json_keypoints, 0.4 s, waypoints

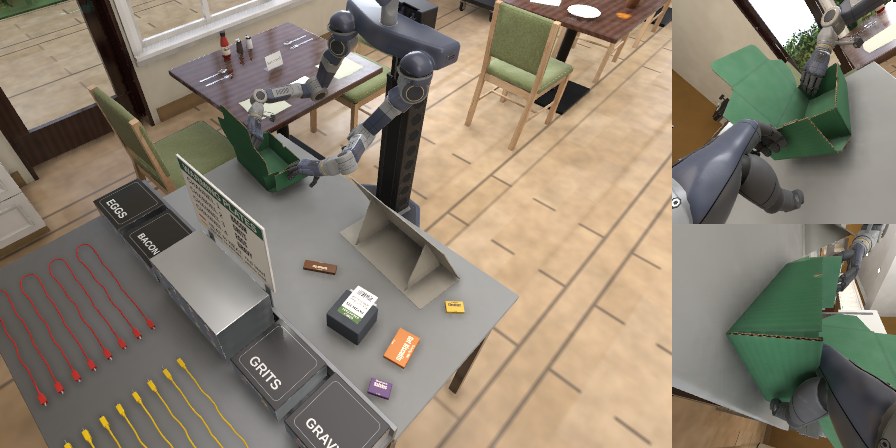R 574 -246 816, 74 1 -67, 5 100 7, 25, tips 15 27 124, 21 67 125, 4 67 125, -13 68 122, -27 70 109. L 516 111 878, 20 -31 -93, -47 80 -37, 63, tips 15 -8 124, 21 -86 125, 4 -86 125, -13 -87 122, -27 -88 109. Base. Camera 1173 1198 2035, -40 -53 -75, -80 60 0
{"right": {"points": [485.0, -246.3, 896.6, 573.1, -267.8, 814.9, 575.4, -223.3, 817.8], "thumb": [15.1, 27.3, 124.4], "index": [20.9, 66.9, 125.2], "middle": [3.9, 66.9, 124.9], "ring": [-12.7, 67.5, 121.6], "little": [-27.2, 69.7, 109.3]}, "left": {"points": [491.0, 148.2, 989.0, 495.8, 144.5, 862.2, 535.2, 77.8, 893.0], "thumb": [15.0, -7.6, 124.5], "index": [21.1, -85.7, 125.2], "middle": [4.0, -86.1, 125.4], "ring": [-12.6, -87.0, 121.6], "little": [-27.1, -88.1, 109.3]}, "base": [0.0, 0.0, 0.000]}

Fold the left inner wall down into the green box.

{"right": {"points": [483.2, -247.0, 883.4, 574.0, -267.7, 804.5, 575.9, -223.4, 807.6], "thumb": [15.2, 26.9, 124.4], "index": [20.9, 67.1, 125.2], "middle": [3.9, 66.7, 125.1], "ring": [-12.7, 68.0, 121.6], "little": [-27.2, 70.2, 109.1]}, "left": {"points": [510.0, 96.7, 1006.6, 531.0, 93.3, 881.4, 536.3, 16.3, 911.9], "thumb": [15.3, -7.1, 124.4], "index": [21.4, -85.7, 125.2], "middle": [4.0, -85.9, 125.4], "ring": [-12.6, -87.4, 121.3], "little": [-27.1, -88.2, 109.3]}, "base": [-0.2, 0.1, 0.000]}
